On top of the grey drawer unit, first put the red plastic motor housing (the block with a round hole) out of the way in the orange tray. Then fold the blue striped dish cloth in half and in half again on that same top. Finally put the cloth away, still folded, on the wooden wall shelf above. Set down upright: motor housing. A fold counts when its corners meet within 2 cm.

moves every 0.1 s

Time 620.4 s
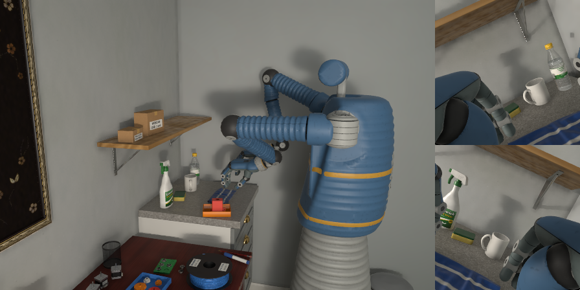C512 R540666784456590496412458523028t526548698i537602700m507602700r478602694e585517793 L525667734464590525587542475028t527452698i537399700m507399699r478398694e521566632

Lt506497501i500493501m500498501
Lt542480496i502459501m499479507r499491502
Lt573451477i505418488m499427505r497457505
Lt571426451i508398464m500386481r494413491
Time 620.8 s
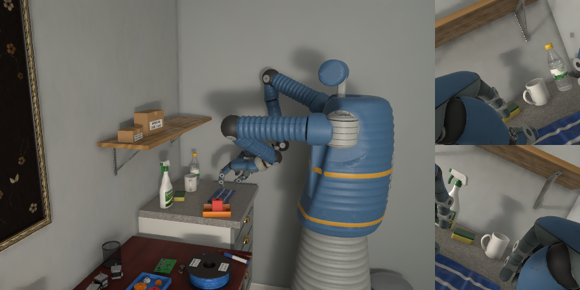C512 R540666784456590496412458523028t526548698i537602700m507602700r478602694e585517793 L525667734464590525587542475054t589419686i540333696m506345708r476367699e521566632

Lt532415434i507425461m502399466r494398469
Lt492431444i504464474m502445469r495421457
Lt486463468i502487488m501482485
Lt491490492i499501501m500497498r499487487
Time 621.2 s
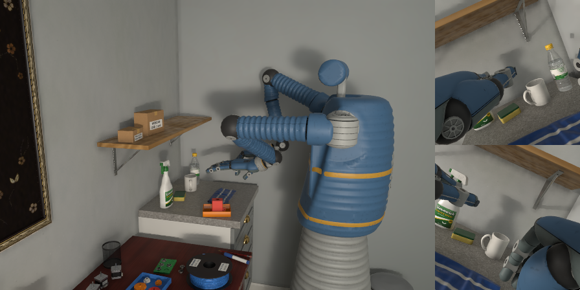C512 R540666784456590496412458523028t526548698i537602700m507602700r478602694e585517793 L525667734464590525587542475042t601340621i546277661m508267674r469272659e521566632

Lt499513510i490535527m499528517r500511510
Lt490535521i484587544m499611522r503570536
Lt472554518i489625531m502652469r509640510
Lt452565501i497605508m504617427r511641439
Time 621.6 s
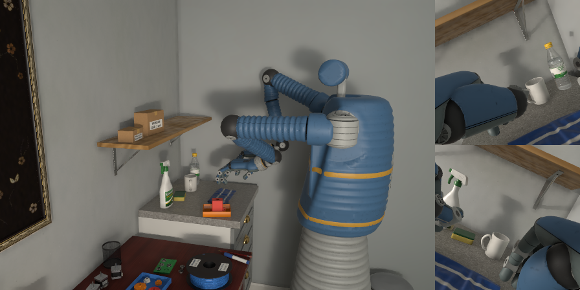C512 R539666784456590496412458523028t526548698i537602700m507602700r478602694e585517793 L525667734465590524588541475000t577383642i530387705m508410670r476389683e521566631

Lt455553490i501557494m504546432r508583422
Lt471533490
Lt485510491i500502499m500501491r501502488
Lt495503496i500499501m500500497r500500492
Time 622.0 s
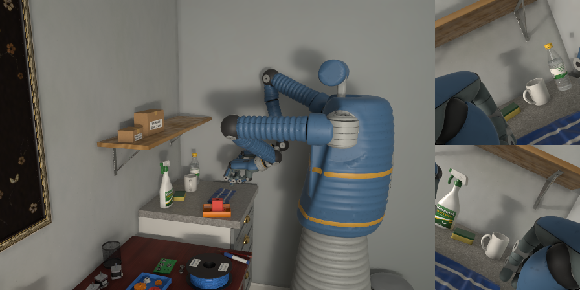C512 R540666784456590496412458523028t526548698i537602700m507602700r478602694e585517793 L525667734464590525587541475000t540426630i531420699m511430621r482436613e521566632

L500500498t498503498r500499493
L498502498t498503498
L496506497499500500500t497502498i501505498e499508497
L494510496
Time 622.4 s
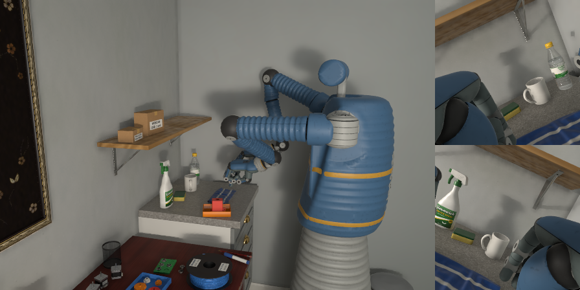C512 R540666784456590496412458523028t526548698i537602700m507602700r478602694e585517793 L524668734464590524587541475000t537429628i532421699m511430620r482435607e521567631

L494515495498499499500i500504499
L493518495498499499500i500501500
L493521496498499499500
L493522497498499500500
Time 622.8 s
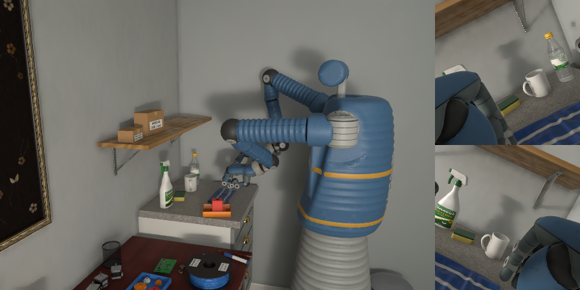C512 R540666784456590496412458523028t526548698i537602700m507602700r478602694e585517793 L521674732465591522588540475000t537429629i532423698m511430620r482435607e521570631

L494524497498499500500
L495524498498499500500
L497523499
L498520499e503517502
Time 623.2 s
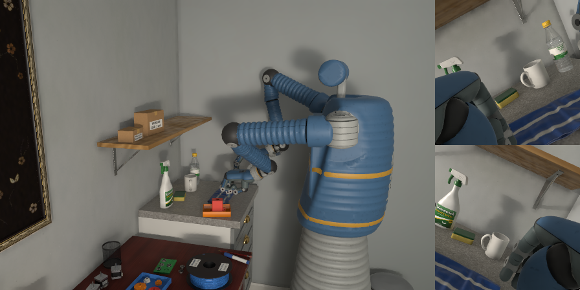C512 R540666784456590496412458523028t526548698i537602700m507602700r478602694e585517793 L519684732465592519589539475000t537429629i532423698m511430620r482435607e522575633

L500517499
L500512499
L500508499
hold
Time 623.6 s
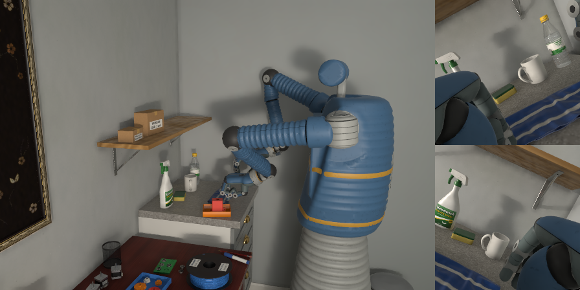C512 R540666784456590496412458523028t526548698i537602700m507602700r478602694e585517793 L519689732465592519589539475000t537429629i532423698m511430620r482435607e523579633

hold
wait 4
L500499499
L500500499
L499501499
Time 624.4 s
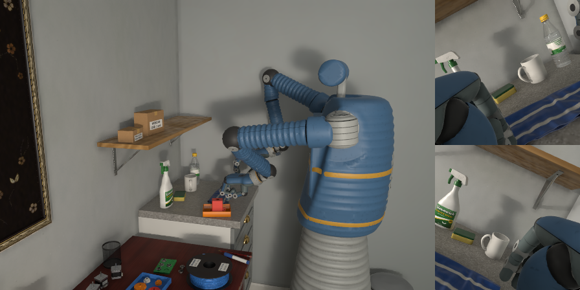C512 R540666784456590496412458523028t526548698i537602700m507602700r478602694e585517793 L519689732465592519589539475000t537429629i532423698m511430620r482435607e523579633

L499501499
L500501499
L501501499
L501501499
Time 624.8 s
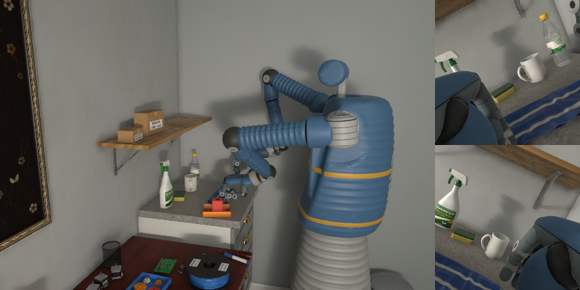C512 R540666784456590496412458523028t526548698i537602700m507602700r478602694e585517793 L518690732465592519589539475000t537429629i532423698m511430620r482435607e523580633

L501501499
L501501499
L501501498
L501501499
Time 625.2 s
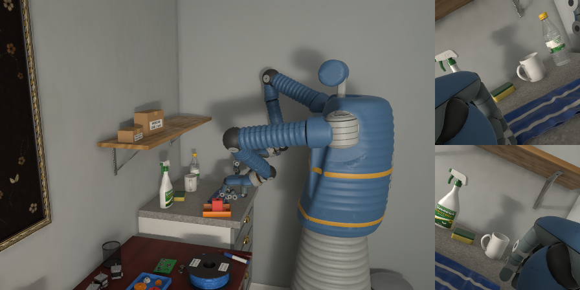C512 R540666784456590496412458523028t526548698i537602700m507602700r478602694e585517793 L518691732465592519589539475000t537429629i532423698m511430620r482435607e523580633

L501501499
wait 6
L501499498
hold
hold
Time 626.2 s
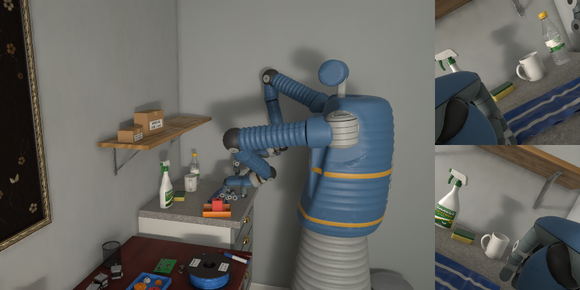C512 R540666784456590496412458523028t526548698i537602700m507602700r478602694e585517793 L518692732465592519589539475000t537429629i532423698m511430620r482435607e523581633

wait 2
L501499499
hold
L501500499
hold
L501500498
L500500497
L499499496
hold
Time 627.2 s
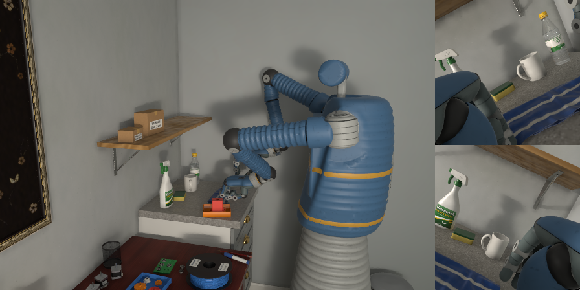C512 R540666784456590496412458523028t526548698i537602700m507602700r478602694e585517793 L518692732465592519588539475000t537429629i532423698m511430620r482435607e523581633

L499500496i500501499
L499500496i500502499
L499499496i501505498
L499499495i501508497
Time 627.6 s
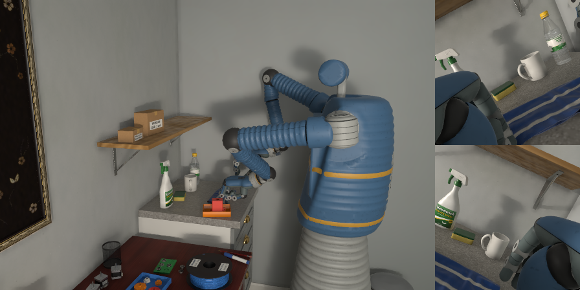C512 R540666784456590496412458523028t526548698i537602700m507602700r478602694e585517793 L518692731465592520588539475000t537429629i532425697m511430620r482435607e523581632

Li501509497
L500500496i501508497
L500500496i501506498
L499500496
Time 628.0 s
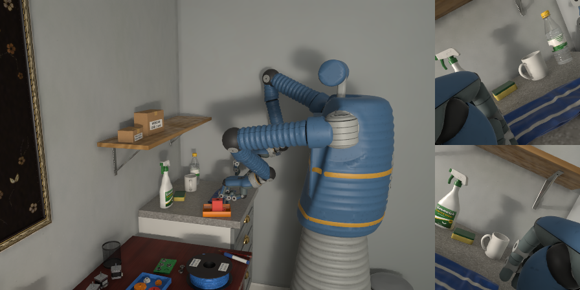C512 R540666784456590496412458523028t526548698i537602700m507602700r478602694e585517793 L517692730465592520588539475000t537430629i533431696m511430620r482435607e522580632

L499499496i501504498
Li500502498
hold
L501499498
Li501503498
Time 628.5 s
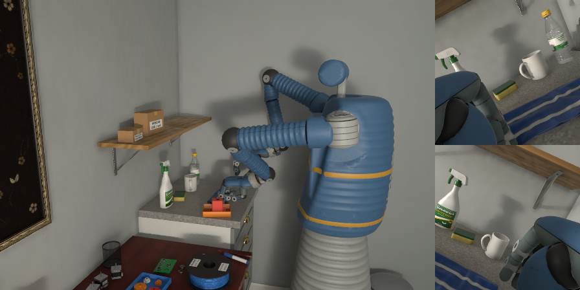C512 R539666784456590496412458523028t526548698i537602700m507602700r478602694e585517793 L517692730465592519589539475000t536432630i532427697m511430620r482435607e522580631

hold
R499499499 Li500502499
R495501501
R490504504501500499500 Li500501499
R485506508
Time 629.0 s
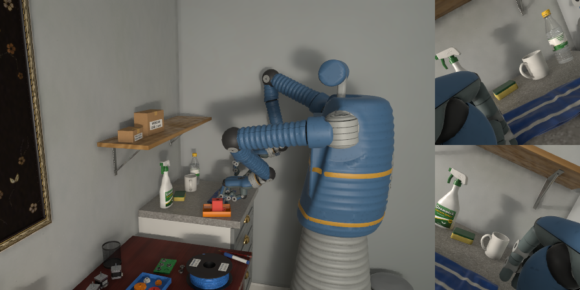C512 R539666785456590496412458523028t526548698i537602700m507602700r478602694e585517793 L517692729465592519589539475000t536432630i532427697m511430620r482435607e522580631

R481510510501501498500 Li500500499
R480513511501501498500
R480517510502501498500
R482518509502501498500 Li500499500
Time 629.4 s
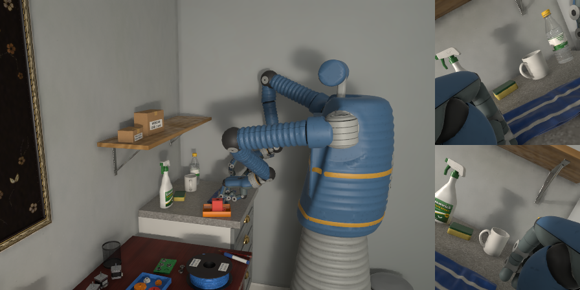C512 R531672789458591496411460523028t526548698i537602700m507602700r478602694e582519791 L517692730465592519589539475000t536432630i532427697m511430620r482435607e522580631

R486519507
R490520504502501499500 Li499498500
R494520502502501499500 Li499498501
R496521500 Li499497501
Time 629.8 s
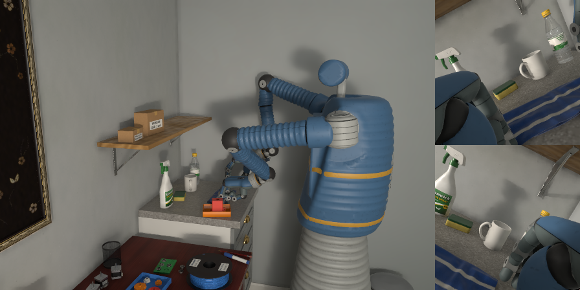C512 R527679791460592498411462523028t526548698i537602700m507602700r478602694e579525790 L517692730465592519589539475000t536432629i532426698m511430620r482435607e522580631

R498518499 Li499497501
R499515499
R500509499 Li499498501
hold
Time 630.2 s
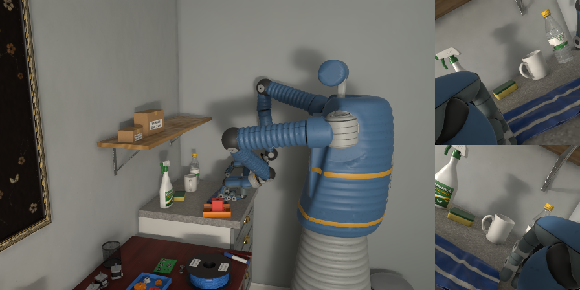C512 R526686792461592499411462523028t526548698i537602700m507602700r478602694e577531791 L517692729465592519589539475000t537430629i532423699m511430620r482435607e522580631

hold
hold
hold
R501500498
R500502497
